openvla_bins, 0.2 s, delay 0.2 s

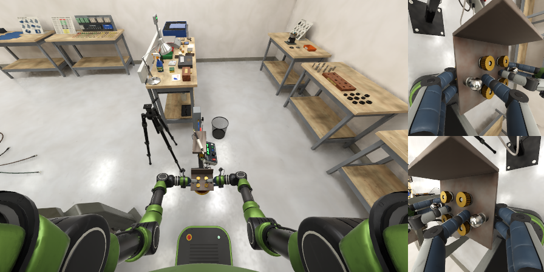R 36 331 960, -62 38 69, 79 32 53, 24, tips 0 -19 146, 12 26 149, -12 19 147. L -62 329 956, 61 34 72, 79 -33 -51, 24, tips 0 19 145, 12 -26 148, -12 -19 147. Base. Head 0 52. Camera 968, 0 -62 -79

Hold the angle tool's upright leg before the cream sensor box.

128 128 128 128 128 128 19 128 128 128 128 128 128 128 128 128 128 128 128 128 128 128 18 128 128 128 128 128 128 128 129 127 121 128 128 128 128
